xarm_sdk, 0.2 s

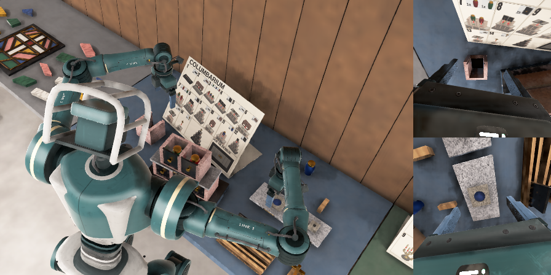R 364 -443 100, 0 0 -100, -96 26 0, 105. L 532 95 191, 1 0 -100, -51 -86 0, 104. Base. Camera -486 -507 1308, 61 25 -75, 42 -91 4
right.set_servo_cartesian([363.9, -443.3, 100.0, 179.9, 0.0, -105.3])
right.set_gripper_position(809)
left.set_servo_cartesian([531.5, 94.6, 191.3, -179.7, -0.3, -30.7])
left.set_gripper_position(802)
base.move(0.0, 0.0, 0.0)

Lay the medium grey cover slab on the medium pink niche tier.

right.set_servo_cartesian([365.3, -448.2, 71.0, 179.9, 0.1, -105.7])
left.set_servo_cartesian([531.4, 94.8, 191.4, -179.7, -0.3, -30.7])
base.move(0.0, -0.2, 0.0)
